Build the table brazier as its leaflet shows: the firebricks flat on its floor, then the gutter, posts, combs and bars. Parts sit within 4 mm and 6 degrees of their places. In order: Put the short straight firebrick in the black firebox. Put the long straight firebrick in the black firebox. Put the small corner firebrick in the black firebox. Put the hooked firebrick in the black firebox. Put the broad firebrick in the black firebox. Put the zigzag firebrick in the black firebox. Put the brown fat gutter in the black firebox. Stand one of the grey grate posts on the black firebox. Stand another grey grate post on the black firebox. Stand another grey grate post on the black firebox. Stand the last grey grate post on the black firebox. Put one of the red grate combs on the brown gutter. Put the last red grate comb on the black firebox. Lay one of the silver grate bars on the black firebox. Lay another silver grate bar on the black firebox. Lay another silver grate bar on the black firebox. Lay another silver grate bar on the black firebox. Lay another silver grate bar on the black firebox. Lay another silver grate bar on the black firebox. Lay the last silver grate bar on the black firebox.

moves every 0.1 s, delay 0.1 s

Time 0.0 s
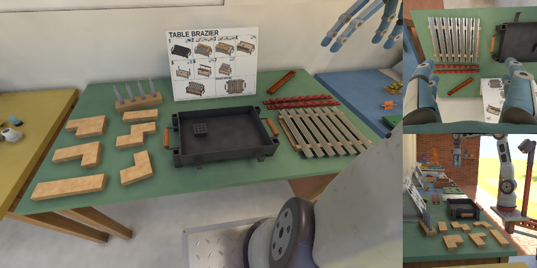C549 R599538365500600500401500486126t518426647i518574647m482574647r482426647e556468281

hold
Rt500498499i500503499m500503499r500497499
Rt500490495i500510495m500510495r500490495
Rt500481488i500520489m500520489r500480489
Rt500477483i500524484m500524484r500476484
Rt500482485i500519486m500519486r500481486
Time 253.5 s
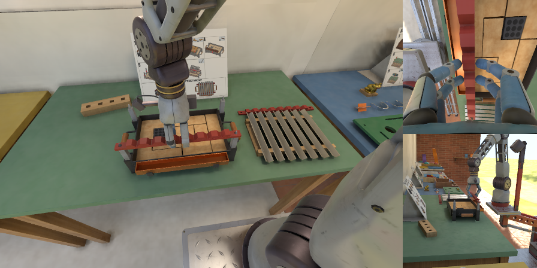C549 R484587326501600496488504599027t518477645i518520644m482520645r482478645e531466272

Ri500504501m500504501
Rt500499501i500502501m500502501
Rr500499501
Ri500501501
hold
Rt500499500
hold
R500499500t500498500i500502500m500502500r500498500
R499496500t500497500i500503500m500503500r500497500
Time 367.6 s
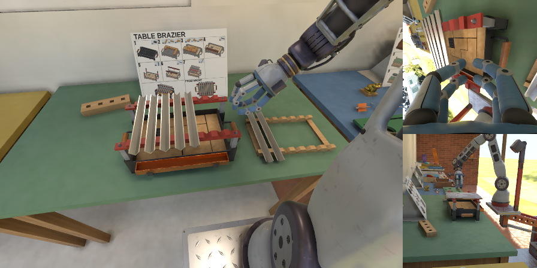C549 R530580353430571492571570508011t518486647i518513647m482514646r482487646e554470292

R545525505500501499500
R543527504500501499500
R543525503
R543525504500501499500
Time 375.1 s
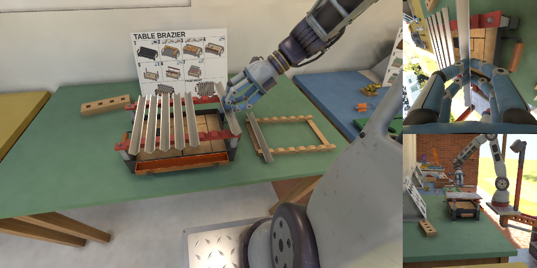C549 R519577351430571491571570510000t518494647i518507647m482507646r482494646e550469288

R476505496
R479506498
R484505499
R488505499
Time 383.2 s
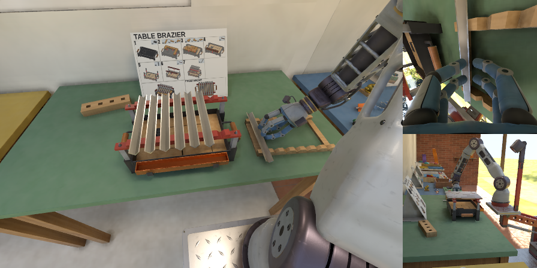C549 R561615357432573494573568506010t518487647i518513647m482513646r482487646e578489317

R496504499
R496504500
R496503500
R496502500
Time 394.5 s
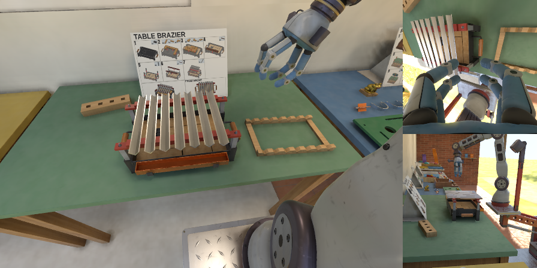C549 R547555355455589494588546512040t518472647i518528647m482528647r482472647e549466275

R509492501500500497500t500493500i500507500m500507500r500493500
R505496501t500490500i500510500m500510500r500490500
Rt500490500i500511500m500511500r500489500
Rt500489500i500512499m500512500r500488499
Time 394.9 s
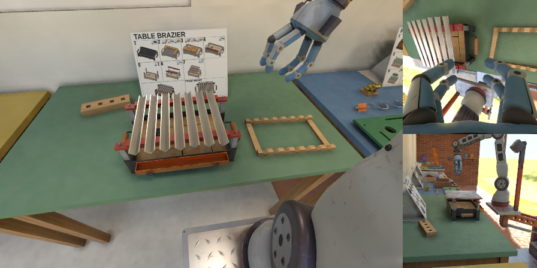C549 R550552356458591494590542512057t518463647i518536647m482536647r482464647e549466274

Rt500489500i500512499m500512500r500488499
Rt500489500i500512500m500512500r500488500
Rt500490500i500511500m500511500r500489500
Rt500490500i500511500m500511500r500489500
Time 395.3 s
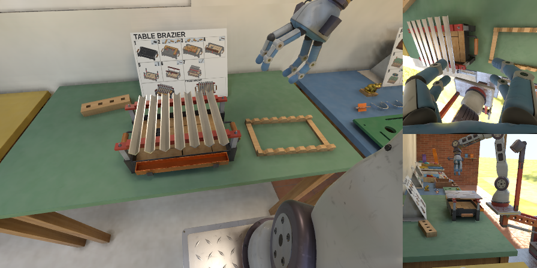C549 R550552356458591494590542512086t518449647i518551647m482551647r482449647e549466274

Rt500489500i500511500m500511500r500489500
Rt500490500i500511500m500511500r500489500
Rt500490500i500511500m500511500r500489500
Rt500488500i500511500m500511500r500489500
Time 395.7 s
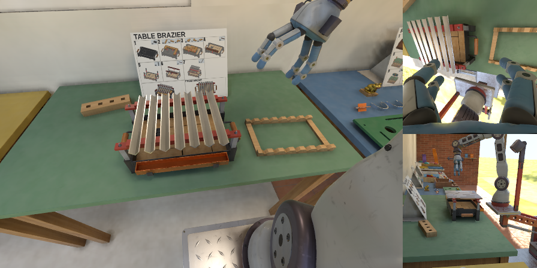C549 R550552356458591494590542512114t518435647i518565647m482565647r482435647e549466274

Rt500493500
Rr500497500
hold
hold
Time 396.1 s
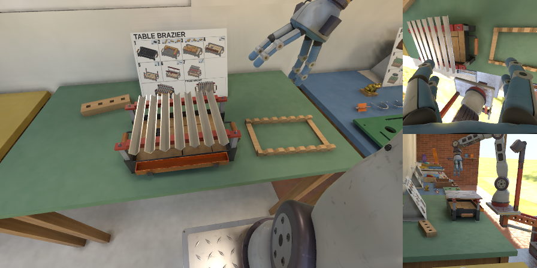C549 R550552356458591494590542512126t518426647i518574647m482574647r482426647e549466274

hold
hold
hold
hold
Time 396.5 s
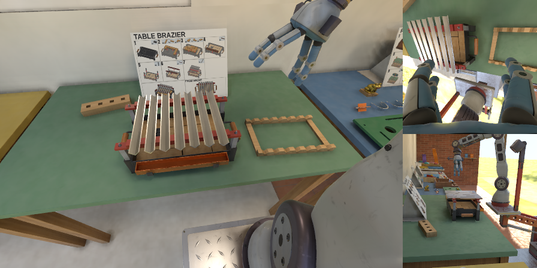C549 R550552356458591494590542512126t518426647i518574647m482574647r482426647e549466274

hold
hold
hold
hold
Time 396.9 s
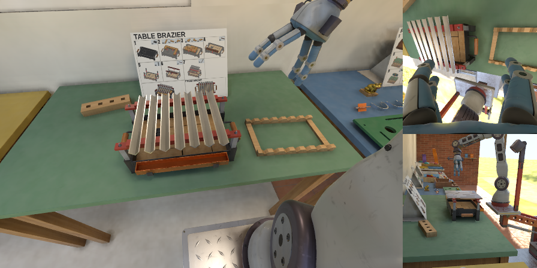C549 R550552356458591494590542512126t518426647i518574647m482574647r482426647e549466274

done
